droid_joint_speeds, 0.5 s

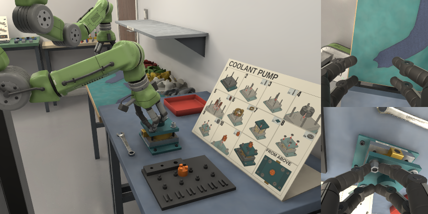R joints -10 -26 41 92 155 106 35, 463 -93 94, 31 20 -93, -54 84 0, 8, tips 18 -11 146, 18 13 146, -18 7 144, -18 -6 144. L joints 59 -9 61 62 117 151 -99, 295 561 172, 0 0 -100, 92 39 0, 55, tips 19 35 146, 18 -36 146, -18 -35 147, -18 35 146. Torso joints 848. Base. Camera 369 -899 481, 13 92 -38, 99 -14 -1

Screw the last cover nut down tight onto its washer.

[-0.47, 0.22, -0.08, -0.13, -1.08, 0.42, 2.18, 1.00, 0.000, -0.002, 0.000, 0.000, 0.003, 0.001, 0.000, 0.003, 0.002, 0.000, -0.002, 0.002, 0.00, 0.00, 0.00, 0.00, 0.00, 0.00, 0.00, 0.57, 0.000, 0.000, 0.000, 0.000, 0.000, 0.000, 0.000, 0.000, 0.000, 0.000, 0.000, 0.000, 0.000, 0.000, 0.000, 0.000]
